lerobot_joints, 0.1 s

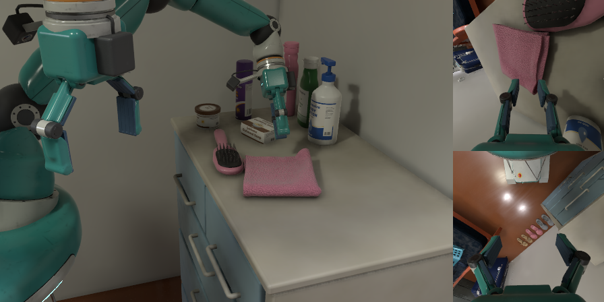R joints -40 27 80 -15 86 43, 418 7 1095, 0 0 -100, 0 100 0, 96. L joints 55 30 71 24 72 -35, 426 560 915, 38 -42 -82, -39 73 -56, 35. Torso joints 491. Camera 739 -321 1304, -41 81 -43, 89 46 1
{"right_j1.pos": -40.0, "right_j2.pos": 27.3, "right_j3.pos": 80.4, "right_j4.pos": -15.3, "right_j5.pos": 85.7, "right_j6.pos": 43.0, "right_grip.pos": 100, "left_j1.pos": 55.4, "left_j2.pos": 30.2, "left_j3.pos": 71.4, "left_j4.pos": 23.6, "left_j5.pos": 72.1, "left_j6.pos": -35.1, "left_grip.pos": 37, "t1.pos": 491.4}

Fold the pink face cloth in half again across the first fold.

{"right_j1.pos": -40.0, "right_j2.pos": 27.3, "right_j3.pos": 80.4, "right_j4.pos": -15.2, "right_j5.pos": 85.7, "right_j6.pos": 43.0, "right_grip.pos": 100, "left_j1.pos": 50.9, "left_j2.pos": 28.0, "left_j3.pos": 71.1, "left_j4.pos": 14.1, "left_j5.pos": 69.1, "left_j6.pos": -27.9, "left_grip.pos": 37, "t1.pos": 491.4}
